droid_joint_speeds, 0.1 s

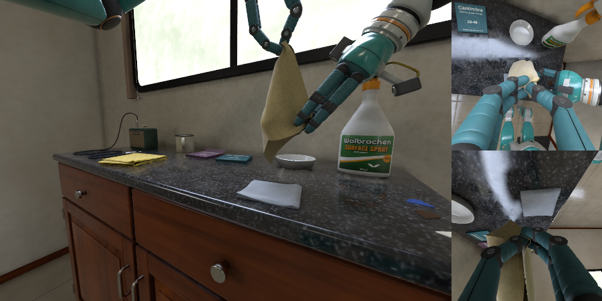R joints 105 36 -46 87 96 -79 -115, 520 103 949, -7 61 -79, -99 -11 1, 0, tips 0 -4 145, 12 -1 145, -12 3 147. L joints 125 72 -53 102 -78 100 -16, 522 160 1093, 31 -18 -93, 14 -96 23, 0, tips 0 5 146, 12 -4 147, -12 -4 146. Torso joints 360. Head 33 8. Camera 170 51 942, 83 54 -14, 55 -84 0

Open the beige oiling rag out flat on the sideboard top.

[0.00, 0.00, 0.00, 0.00, 0.00, 0.00, 0.00, 1.00, 0.000, 0.000, 0.000, 0.000, 0.000, 0.000, 0.000, 0.000, 0.000, 0.00, 0.00, 0.00, 0.00, 0.00, 0.00, 0.00, 1.00, 0.000, 0.000, 0.000, 0.000, 0.000, 0.000, 0.000, 0.000, 0.000, 0.000, 0.00, 0.00]
